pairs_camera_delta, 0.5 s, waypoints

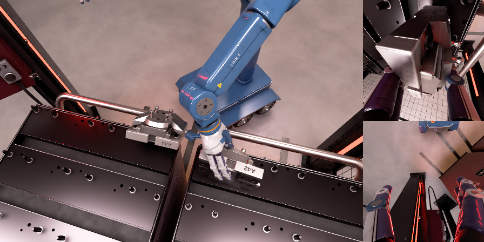R -412 -528 1002, 7 45 89, 48 76 -43, 126, tips 0 -75 146, 12 74 147, -12 74 147. L 129 121 708, 39 71 58, 40 -70 59, 75, tips 0 58 153, 12 -36 157, -12 -31 157. Camera 815, -6 -45 -89

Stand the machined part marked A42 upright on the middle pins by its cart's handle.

R: position x=+1 y=+2 z=-2 rotation rx=+0.1 ry=-0.1 rz=+0.1 | L: position x=+0 y=+8 z=+3 rotation rx=-1.9 ry=-0.7 rz=+1.4 grip=-27 thumb thumb_x=+0 thumb_y=-63 thumb_z=-16 index index_x=+0 index_y=+45 index_z=-134 middle middle_x=+0 middle_y=+39 middle_z=-136
